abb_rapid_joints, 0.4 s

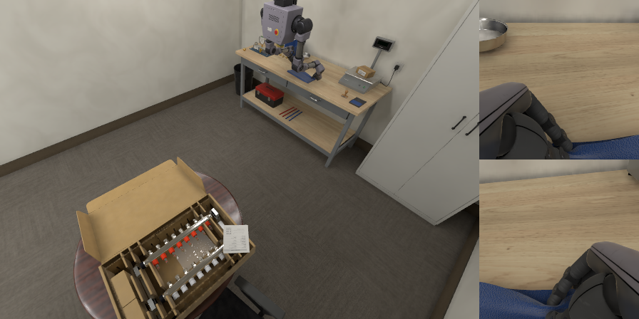R joints 4 -4 80 24 -54 16, 486 -133 174, -8 62 -78, 96 -17 -24, 0, tips 15 36 123, 21 53 124, 5 45 63, -12 43 56, -28 40 51. L joints 10 -1 73 32 -56 9, 512 148 179, -13 -61 -78, -97 -7 22, 0, tips 11 -40 125, 21 -51 126, 5 -45 63, -12 -43 57, -28 -40 51. Torso joints 697. Base. Camera -1493 -1449 1338, 39 53 -75, 81 -59 1
T_ROB_R: MoveAbsJ [4.4,-4.1,79.5,24.4,-53.6,16.5], vmax, fine, tool0;
T_ROB_R: g_MoveTo 0.0;
T_ROB_R: Set_thumb [14.8,36.0,123.5];
T_ROB_R: Set_index [20.9,52.7,124.0];
T_ROB_R: Set_middle [5.0,44.8,63.1];
T_ROB_R: Set_ring [-11.8,42.7,55.7];
T_ROB_R: Set_little [-27.7,40.0,51.2];
T_ROB_L: MoveAbsJ [10.4,-0.6,73.4,31.6,-55.6,8.9], vmax, fine, tool0;
T_ROB_L: g_MoveTo 0.0;
T_ROB_L: Set_thumb [10.8,-39.7,125.2];
T_ROB_L: Set_index [20.7,-50.6,125.7];
T_ROB_L: Set_middle [5.0,-45.3,62.9];
T_ROB_L: Set_ring [-11.8,-42.8,56.7];
T_ROB_L: Set_little [-27.7,-40.1,51.4];
Set_torso [697.3];
Set_base [0.0,0.0,0.0];

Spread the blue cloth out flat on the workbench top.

T_ROB_R: MoveAbsJ [4.2,-4.1,79.4,24.9,-51.6,15.2], vmax, fine, tool0;
T_ROB_R: g_MoveTo 22.6;
T_ROB_R: Set_thumb [14.9,18.7,124.3];
T_ROB_R: Set_index [23.1,73.6,125.9];
T_ROB_R: Set_middle [5.0,42.4,72.6];
T_ROB_R: Set_ring [-11.7,42.4,64.2];
T_ROB_R: Set_little [-26.6,37.7,58.5];
T_ROB_L: MoveAbsJ [10.4,-0.7,73.3,31.6,-55.5,8.9], vmax, fine, tool0;
T_ROB_L: Set_thumb [15.8,-51.3,121.9];
T_ROB_L: Set_index [19.7,-39.8,121.8];
T_ROB_L: Set_middle [5.0,-45.4,63.0];
T_ROB_L: Set_ring [-11.8,-42.8,56.8];
T_ROB_L: Set_little [-27.7,-40.1,51.5];
Set_base [-0.1,-0.2,0.0];
